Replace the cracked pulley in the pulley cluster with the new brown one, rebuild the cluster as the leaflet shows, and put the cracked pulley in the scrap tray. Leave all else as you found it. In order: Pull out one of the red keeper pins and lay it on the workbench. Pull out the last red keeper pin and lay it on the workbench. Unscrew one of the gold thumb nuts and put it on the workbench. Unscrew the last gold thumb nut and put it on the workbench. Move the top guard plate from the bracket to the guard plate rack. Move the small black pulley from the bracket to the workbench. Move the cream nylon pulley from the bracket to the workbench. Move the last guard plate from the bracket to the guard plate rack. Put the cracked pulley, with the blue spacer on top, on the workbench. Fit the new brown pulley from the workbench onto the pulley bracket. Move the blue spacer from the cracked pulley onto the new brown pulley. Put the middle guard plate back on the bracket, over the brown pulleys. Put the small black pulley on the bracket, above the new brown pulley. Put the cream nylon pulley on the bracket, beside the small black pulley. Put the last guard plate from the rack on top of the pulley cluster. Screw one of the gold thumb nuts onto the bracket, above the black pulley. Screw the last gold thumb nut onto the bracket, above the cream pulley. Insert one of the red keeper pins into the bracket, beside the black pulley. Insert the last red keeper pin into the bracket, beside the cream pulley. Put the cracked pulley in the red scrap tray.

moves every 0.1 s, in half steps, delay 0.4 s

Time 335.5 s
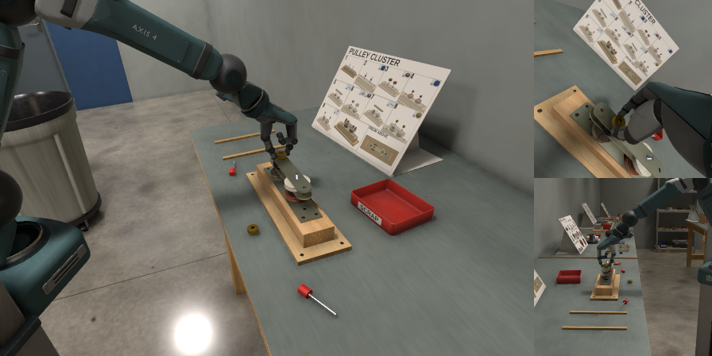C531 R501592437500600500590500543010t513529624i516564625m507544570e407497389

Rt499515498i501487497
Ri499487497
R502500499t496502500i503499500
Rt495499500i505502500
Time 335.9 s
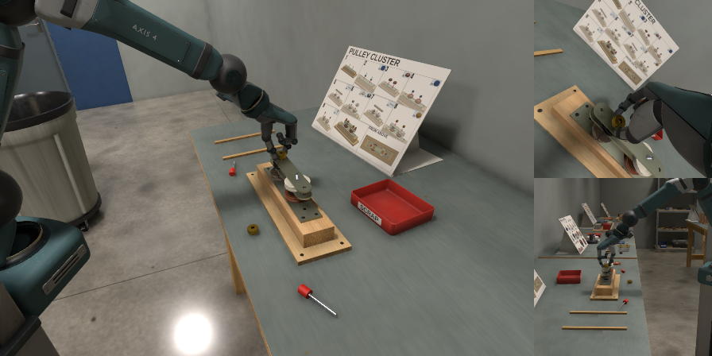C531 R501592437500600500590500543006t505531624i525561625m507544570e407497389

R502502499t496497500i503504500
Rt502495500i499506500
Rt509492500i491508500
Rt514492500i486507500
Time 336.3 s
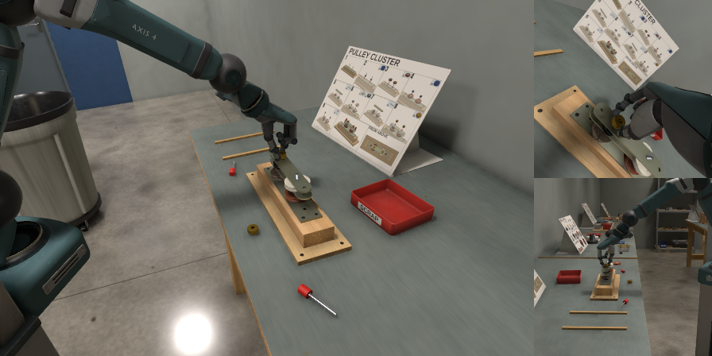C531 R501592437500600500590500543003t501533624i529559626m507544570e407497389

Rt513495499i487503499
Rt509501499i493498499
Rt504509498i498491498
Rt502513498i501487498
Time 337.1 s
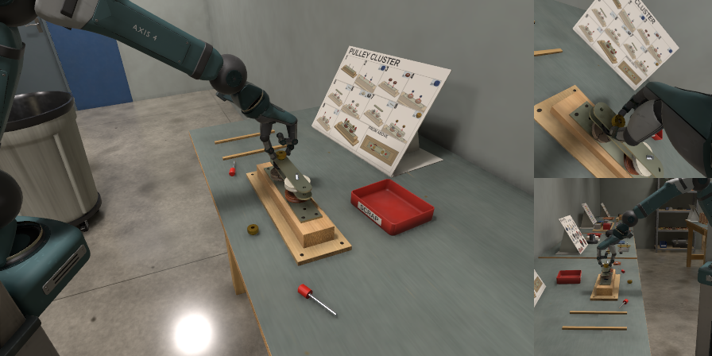C531 R501592437500600500590500543011t515528623i516565625m507544570e407497389

Rt497512497i505488496
Rt496513497i504487496
Rt497514498i503487497
Rt499515498i502487497
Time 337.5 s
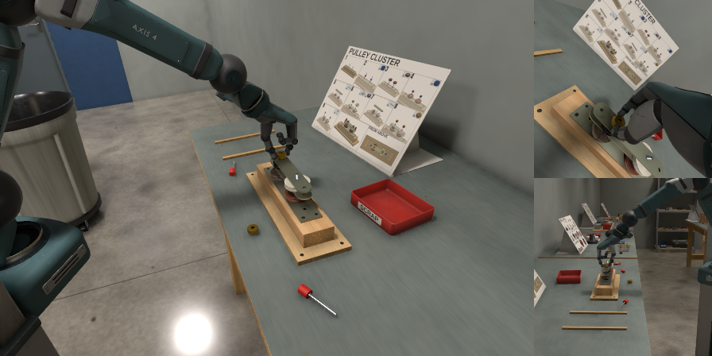C531 R501592437500600500590500543010t512529624i517564625m507544570e407497389

Rt501514498i501487497
Rt496503500i503498500
Rt496499500i504501500
Rt496498500i504503500
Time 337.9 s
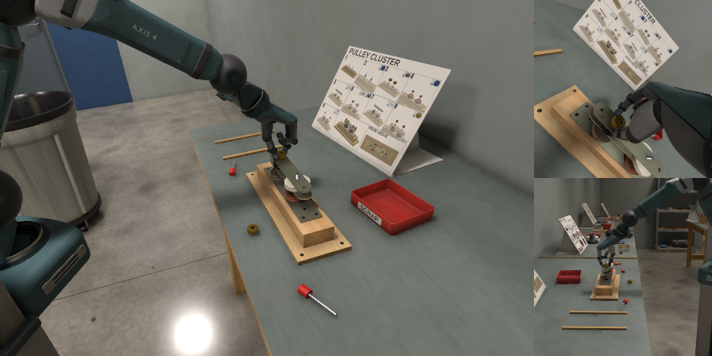C531 R501592437500600500590500543006t505531624i525561625m507544570e407497389

Rt500496500i501505500
Rt506493500i494507500
Rt512492500i487508500
Rt514493500i486506500
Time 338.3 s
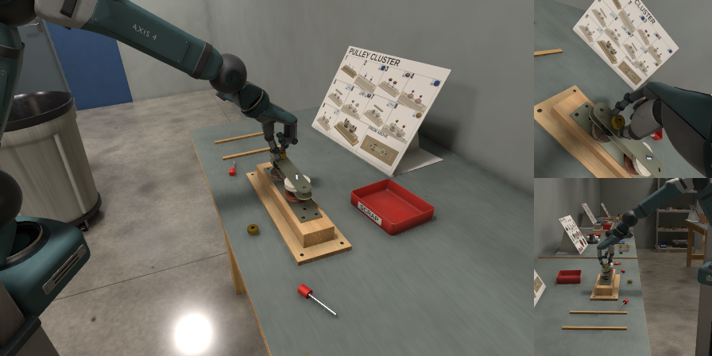C531 R501592437500600500590500543003t500533624i530559625m507544570e407497389

Rt510499499i490500499
Rt506506499i496493499
Rt503512498i500488498
Rt501513498i501487498
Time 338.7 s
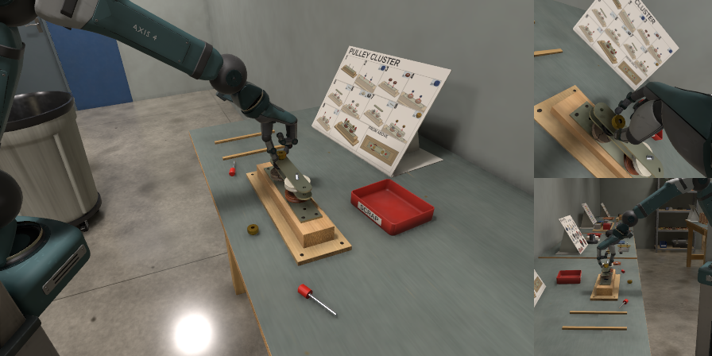C531 R501592437500600500590500543014t507526624i522567626m507544570e407497389

Rt498511498i502489497
Ri503489497
Rt497511497
Rt497512497i504488496
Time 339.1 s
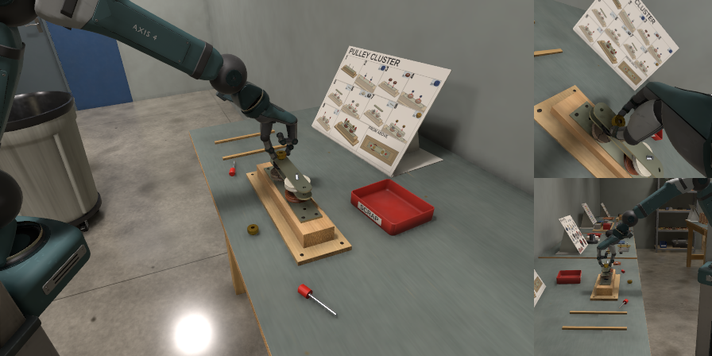C531 R501592437500600500590500543010t515529624i516564625m507544570e407497389

Rt496513498i504488497
Rt497514498i504487497
Rt498515498i503487497
Ri501487497
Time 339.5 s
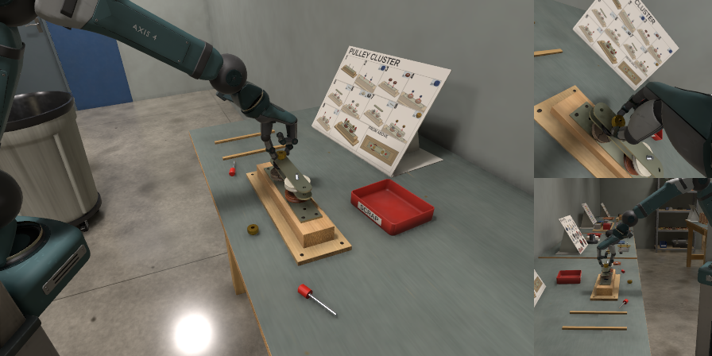C531 R501592437500600500590500543010t512529624i518564625m507544570e407497389

Ri499487497
Rt496501500i503500500
Rt495498500i505502500
Rt497497500i503504500
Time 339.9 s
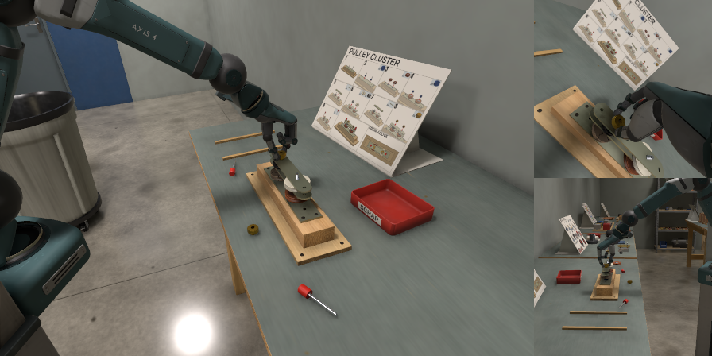C531 R501592437500600500590500543004t504532624i526560626m507544570e407497389

Rt503494500i498506500
Rt510492500i490508500
Rt514493500i486507500
Rt512496499i488503499
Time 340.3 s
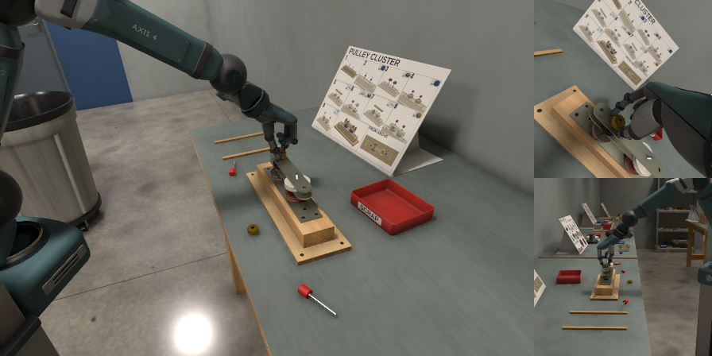C531 R501592437500600500590500543004t499533624i531560626m507544570e407497389

Rt508503499i494496499
Rt504510498i499490498
Rt502513498i501487498
Rt498511498i501488497
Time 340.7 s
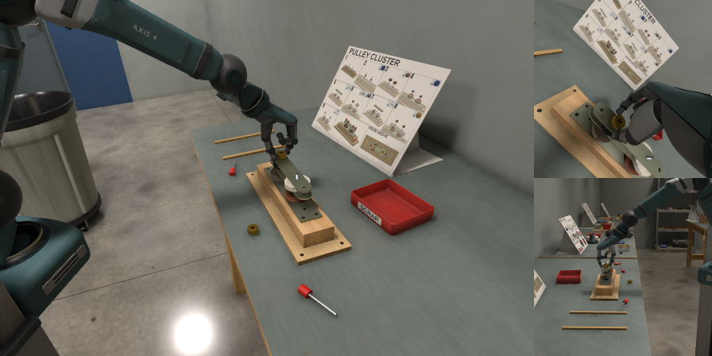C531 R501592437500600500590500543016t510525624i520568626m507544570e407497389

Ri502488497
Rt497511498i503488497
Rt497512498i504488497
Rt496513498i504488497
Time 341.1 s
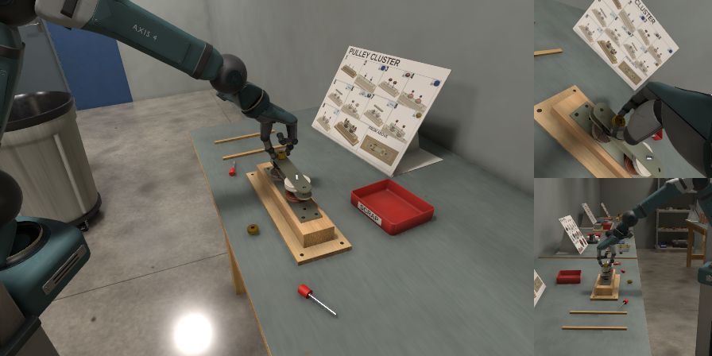C531 R501592437500600500590500543010t515529624i516565625m507544570e407497389

Rt497514497i504487496
Rt498514497i504487496
Rt499514498i502486497
Rt501514498i500487497
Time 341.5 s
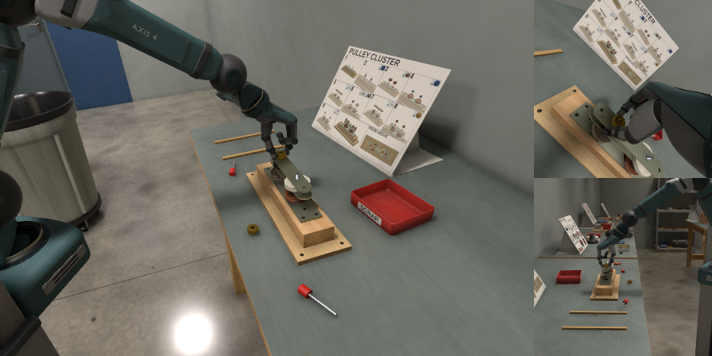C531 R501592437500600500590500543009t511529624i519564626m507544570e407497389

Rt496502500i502499500
Rt495499500i504502500
Rt496497500i504503500
Rt501495500i500505500
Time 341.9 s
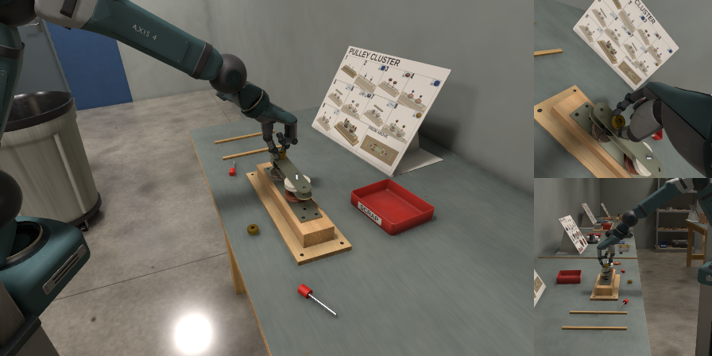C531 R501592437500600500590500543002t502534624i528558626m507544570e407497389

Rt508492500i493507500
Rt514492500i487508500
Rt514494500i486505500
Rt509500499i491499499
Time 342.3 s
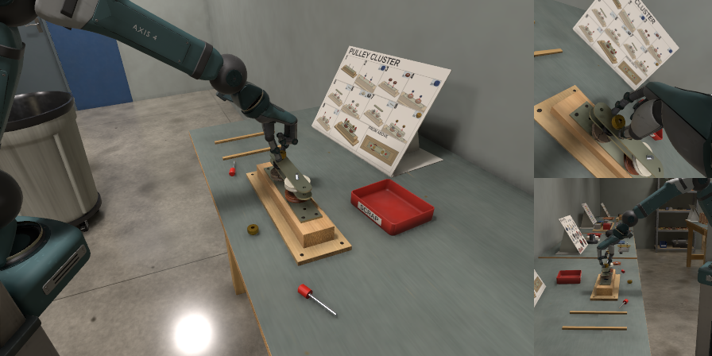C531 R501592437500600500590500543005t498532624i531560625m507544570e407497389

Rt505508499i497492499
Rt502513498i500487498
Rt499512498i502487498
Ri502488497
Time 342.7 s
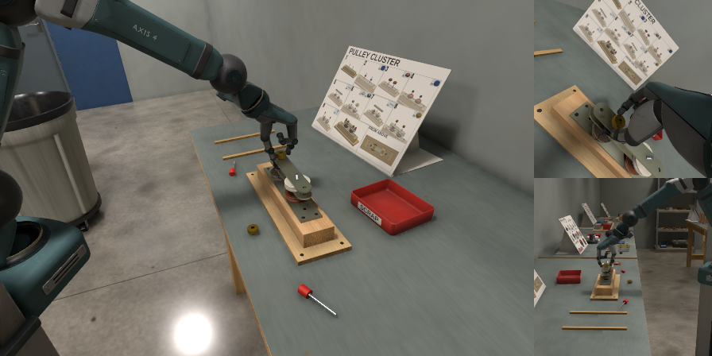C531 R501592437500600500590500543017t513524624i517569626m507544570e407497389

Rt497511497i503488496
Rt497512497i504488496
Rt496513497i504488496
Rt496514498i504487497
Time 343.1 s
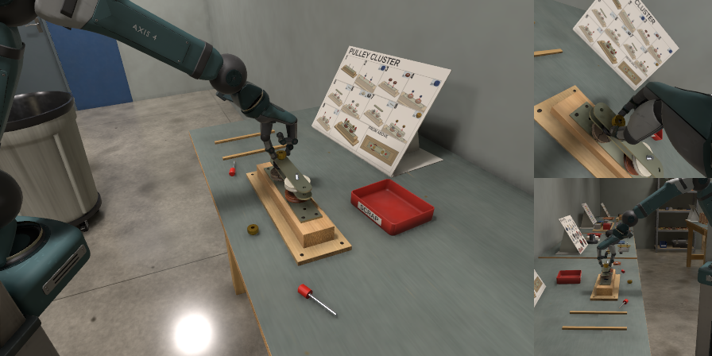C531 R501592437500600500590500543010t514529624i516564626m507544570e407497389

Rt497514498i503487497
Rt499514498i502487497
Rt501514498i501487497
Rt497503500i503497500
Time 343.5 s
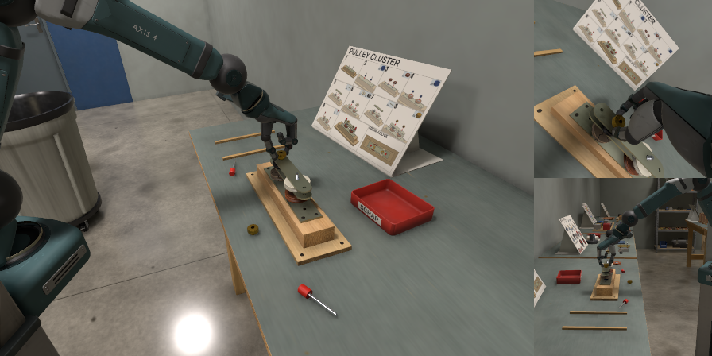C531 R501592437500600500590500543009t509530624i521563625m507544570e407497389

Rt496500500i504500500
Rt495498500i504502500
Rt498497500i501504500
Rt505494500i496507500
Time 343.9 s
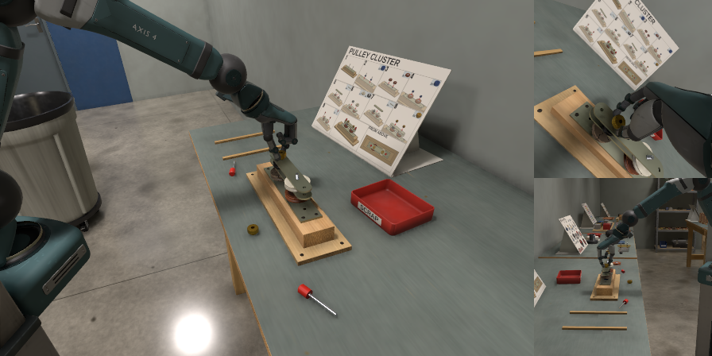C531 R501592437500600500590500543002t502534624i527559626m507544570e407497389

Rt512492500i489508500
Rt515493500i486506500
Rt511497499i489502499
Rt506504499i495495499
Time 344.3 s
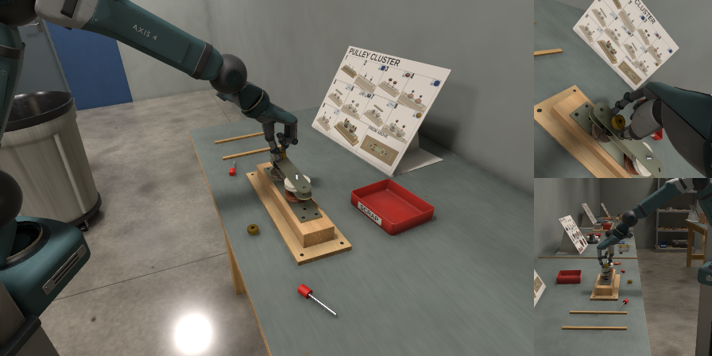C531 R501592437500600500590500543006t498531624i531562626m507544570e407497389

Rt503511498i499489498
Rt502513498i501487498
Rt499511498i502488497
hold
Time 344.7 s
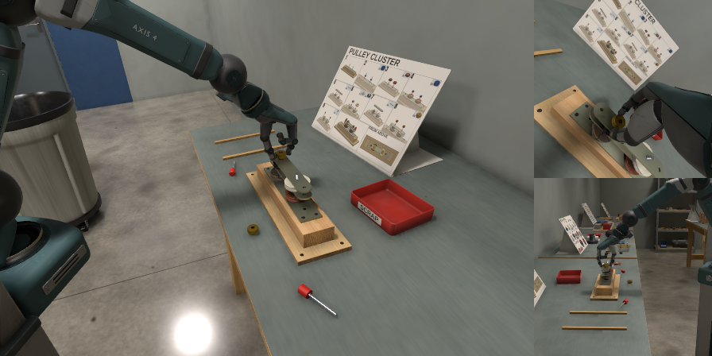C531 R501592437500600500590500543016t514525624i516568625m507544570e407497389

Rt498511498
Rt498511497i502489497
Ri503489497
Rt498512497
Rt498512497
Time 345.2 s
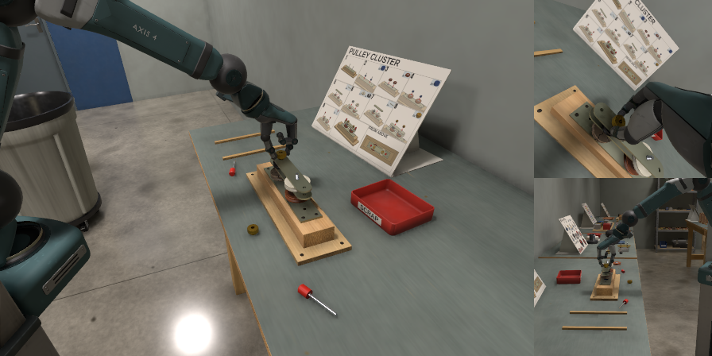C531 R501592437500600500590500543010t514529624i516564625m507544570e407497389

Ri502488496
hold
Rt501508498i501492497
Rt499501500i501499499
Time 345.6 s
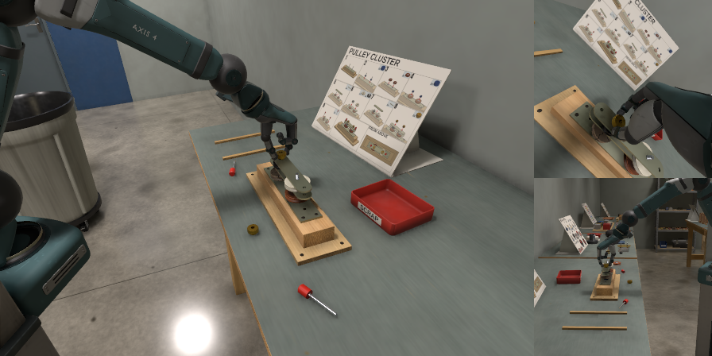C531 R501592437500600500590500543010t511529624i519564626m507544570e407497389

Rt498496500i502504500
Rt498496500i501504500
Rt501496500i498504500
Rt505497500i495503500
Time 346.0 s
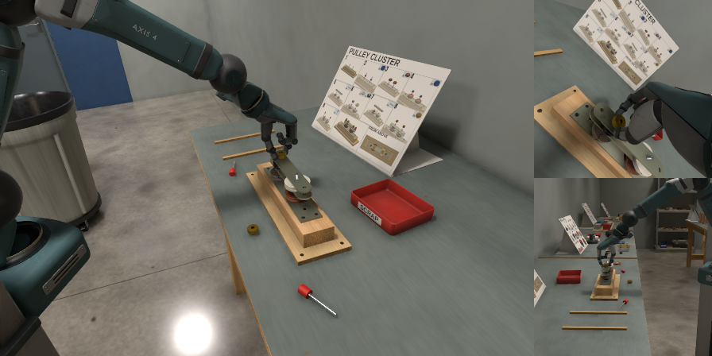C531 R501592437500600500590500543009t509530624i522563625m507544570e407497389

Rt507498500i493502500
Rt499500500i501500500
Rt499500500i501500500m500500502
Rt502500500i498501500m499500504
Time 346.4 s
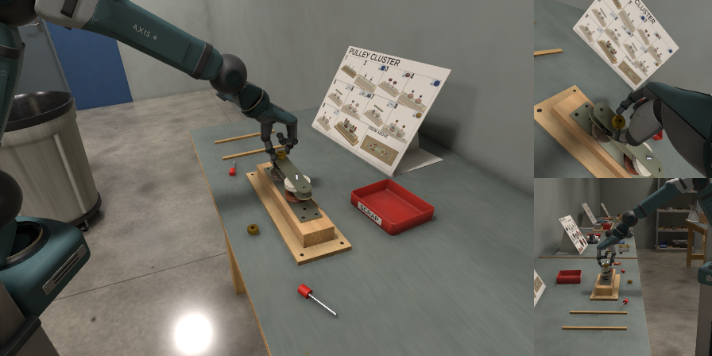C531 R501592437500600500590500543015t508525624i522568625m507544570e407497389

Rt505500500
hold
R500496500m500500501
R498494501502502499500i499500500
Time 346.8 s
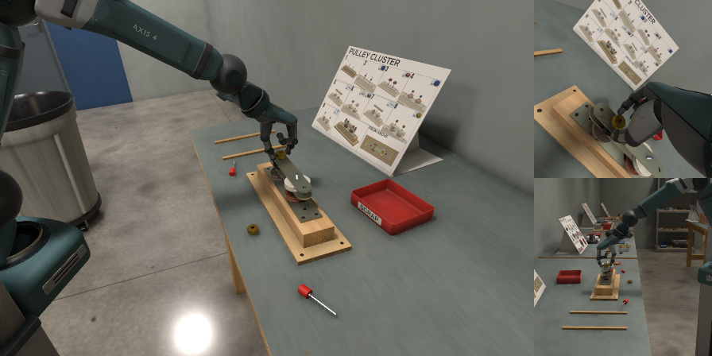C531 R501592437500600500590500543017t510524624i520568625m507544571e407497389

hold
R500498500
hold
hold
